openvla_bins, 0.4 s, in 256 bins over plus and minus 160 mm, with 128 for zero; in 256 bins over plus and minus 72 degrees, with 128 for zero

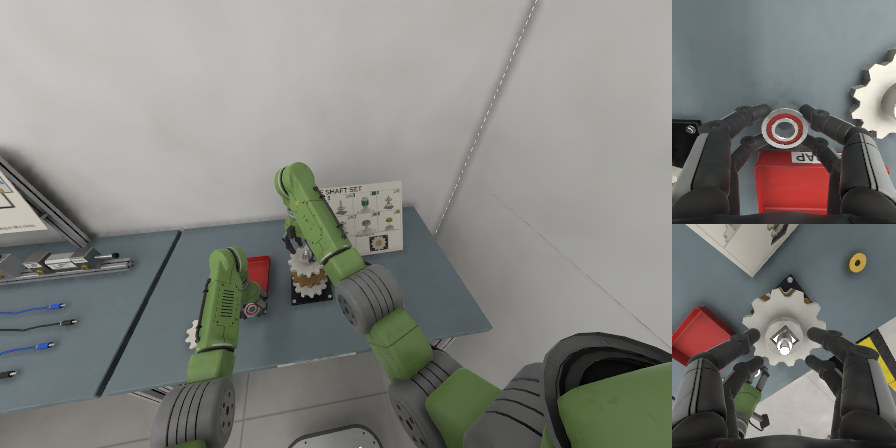R -96 85 701, 1 74 68, 86 34 -38, 51, tips 19 -34 147, 18 34 147, -18 34 147, -18 -34 147. L -278 287 749, 0 74 67, -99 11 -12, 30, tips 19 24 145, 18 -22 145, -18 -23 145, -18 25 145. Base. Camera 761, 0 -73 -68

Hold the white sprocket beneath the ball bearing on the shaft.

128 140 140 128 128 128 67 128 136 128 128 119 128 128 119 128 128 136 128 128 139 139 128 128 128 34 128 147 136 128 102 142 128 103 142 128 154 142 128 128 128
